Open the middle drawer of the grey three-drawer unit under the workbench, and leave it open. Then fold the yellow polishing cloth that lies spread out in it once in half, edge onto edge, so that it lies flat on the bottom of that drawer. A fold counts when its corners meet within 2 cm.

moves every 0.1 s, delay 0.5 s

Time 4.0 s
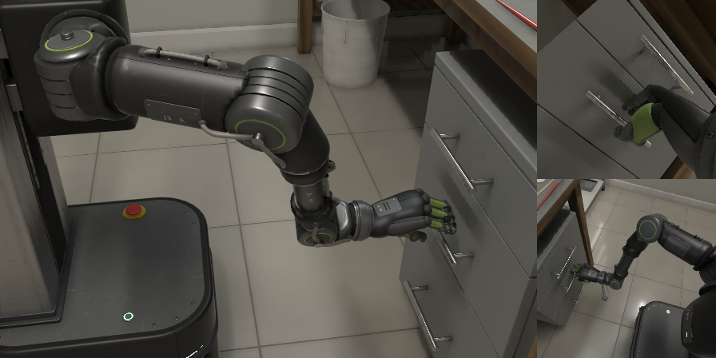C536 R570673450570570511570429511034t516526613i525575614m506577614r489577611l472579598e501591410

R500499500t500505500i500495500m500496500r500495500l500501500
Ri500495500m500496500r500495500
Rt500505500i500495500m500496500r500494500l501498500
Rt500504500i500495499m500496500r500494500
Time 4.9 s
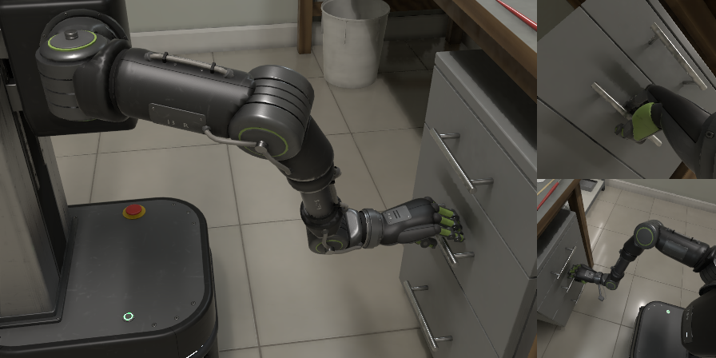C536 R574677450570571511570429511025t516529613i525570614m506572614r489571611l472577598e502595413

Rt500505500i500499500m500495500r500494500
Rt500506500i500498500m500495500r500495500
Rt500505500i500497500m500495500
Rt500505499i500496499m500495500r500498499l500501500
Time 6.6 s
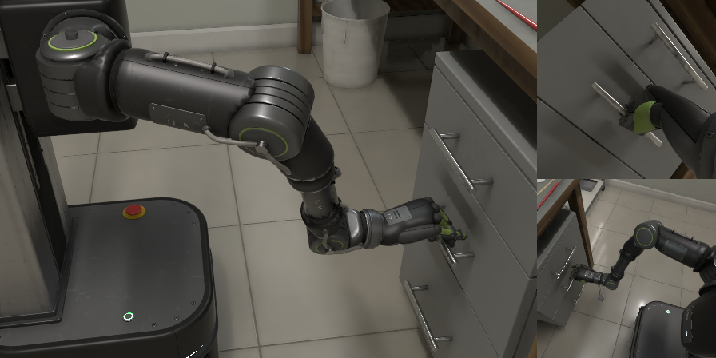C536 R574677450570571511570429511000t516545611i524559612m505552613r489555611l472584597e502595413

hold
Rl500502500
R499497500
hold
Rl500497501
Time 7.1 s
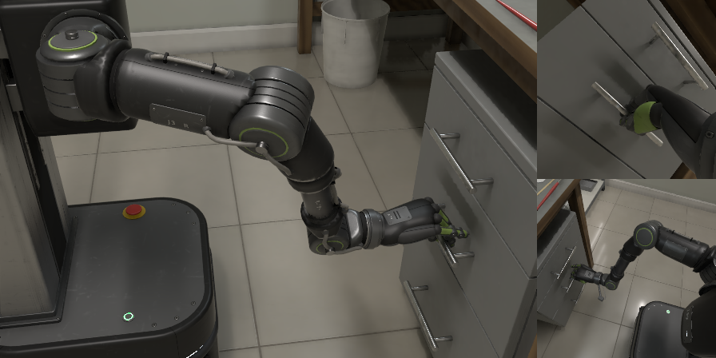C536 R574677450570571511570429511000t515545611i523558611m506552613r489555610l472589595e502595413

hold
Rl500497501
Rt508534478l500497501
R495497499l500497501
R487497498
R479497497l500498501
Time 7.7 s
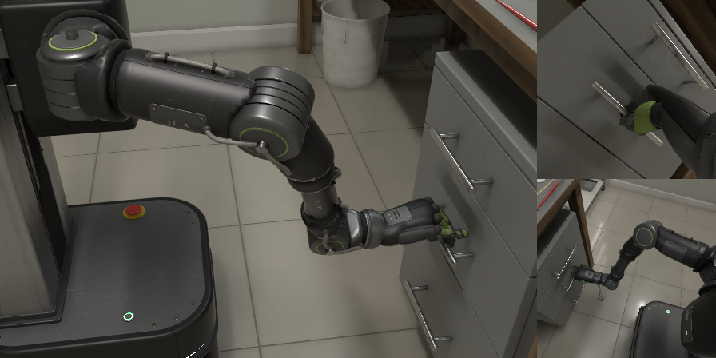C536 R574677450570571511570429511000t515545611i523558611m506552613r489555610l472588596e502595413

R472497496
R465497495e497496488
R459497494e496497486
R454497494e496497487
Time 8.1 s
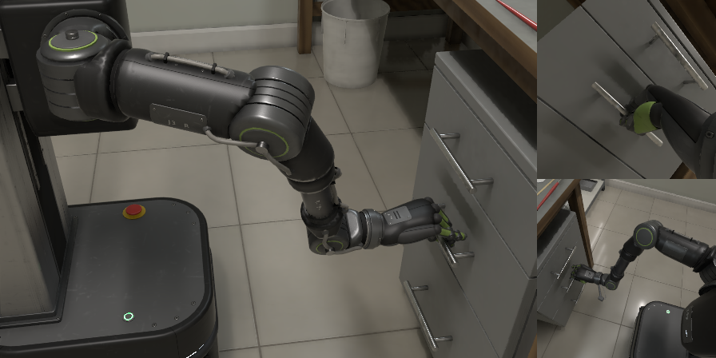C536 R574677450570570511570429511000t515545611i523558612m506552613r489555610l472582597e502595413

R450497493e496500489
R448497493e496501489
R448497492
R448497492
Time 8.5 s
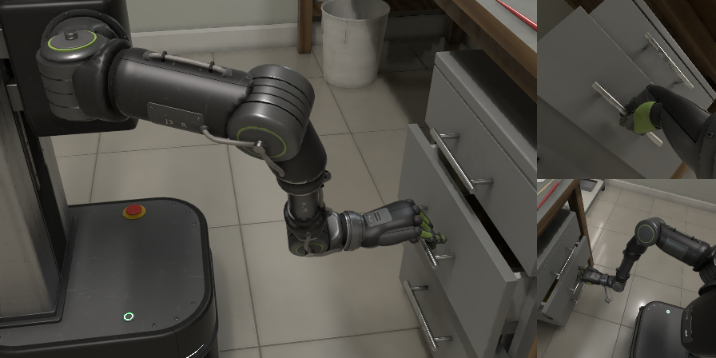C536 R562677449570571511570429511000t515545612i523558612m506552613r489555611l472580598e501593408

R449497492
R448497492
R448497492e493517491
R448497492e486521479
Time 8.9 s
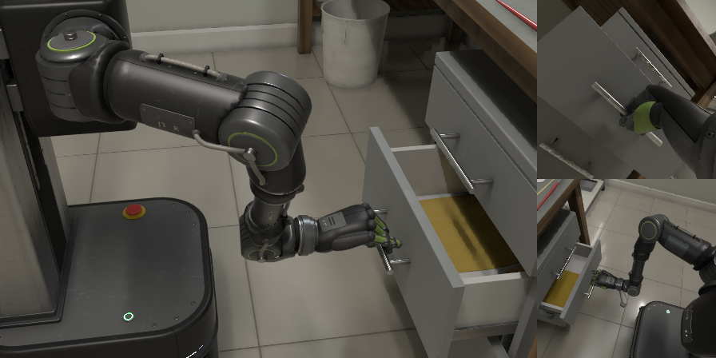C536 R542677446570571510570429511000t515545612i523558612m506552613r489555611l472580598e499594404

R448497492e479525472
R449497492e475526472
R448497492e471526473
R452497493e468523474
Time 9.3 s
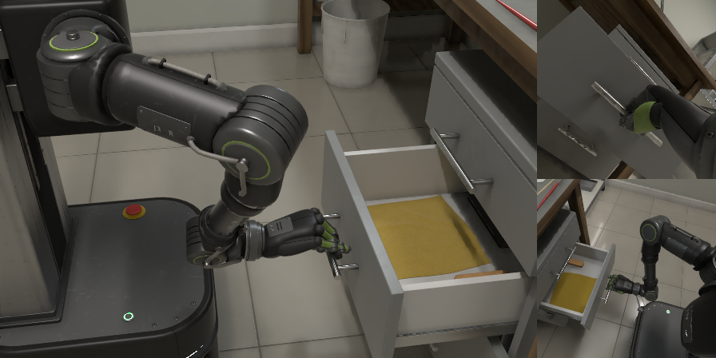C536 R524677443570571511570429511000t515545612i523558612m506552613r489555611l472580598e498597403

R458497493e467518475
R467497494e472512481
R476497496e479507486
R485497497e486504492
